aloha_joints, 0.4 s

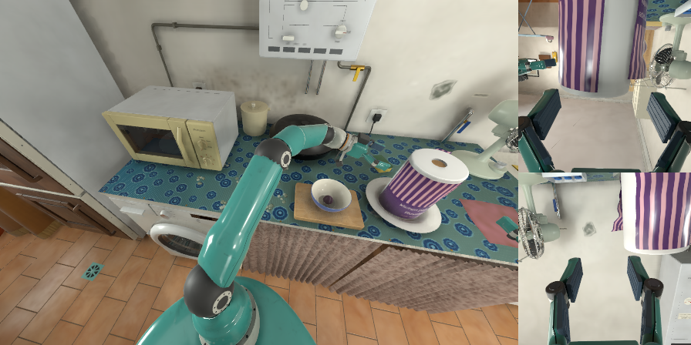R joints 7 46 69 84 42 -119, 761 -137 222, 71 68 -16, -69 72 0, 53. L joints 14 48 58 66 58 -105, 739 194 217, 59 -78 -22, 80 61 0, 96. Torso joints 530. Camera 106 66 627, 39 57 -72, 83 -56 0
[0.240, 0.836, 1.006, 1.150, 1.011, -1.830, 1.00, 0.115, 0.799, 1.212, 1.465, 0.732, -2.078, 0.56, 0.530]

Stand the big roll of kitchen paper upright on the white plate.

[0.239, 0.835, 1.008, 1.151, 1.010, -1.831, 1.00, 0.125, 0.789, 1.223, 1.464, 0.741, -2.080, 1.00, 0.530]
